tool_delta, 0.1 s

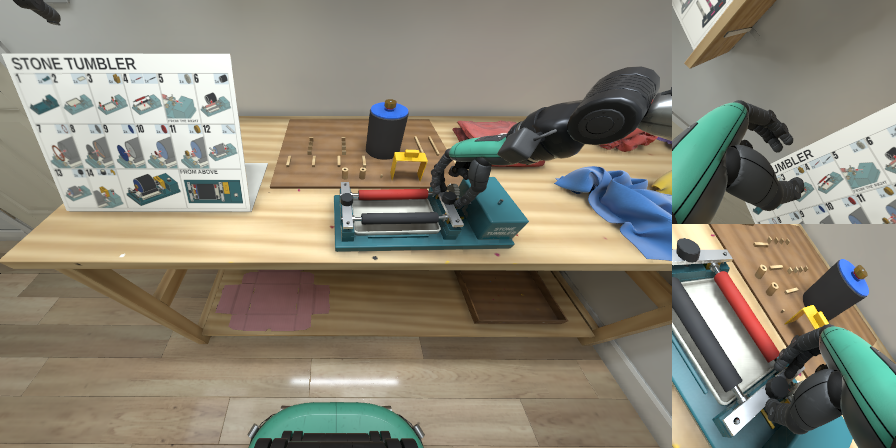R 220 293 325, 0 100 -1, -48 0 88, 32, tips 15 23 124, 24 70 125, 6 70 125, -10 40 65, -22 40 58. L -335 21 374, -9 87 48, 15 49 -86, 38, tips 15 -20 125, 24 -73 125, 6 -73 125, -10 -40 66, -21 -39 59. Base. Head 0 34. Camera 375, 0 76 65, 100 0 0

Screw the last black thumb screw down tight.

R499500500499501475501t500500500i500500500m499501500r500500500l500500500 L500500501500500500499t500500500i500500500m500500500r500500500l500500500
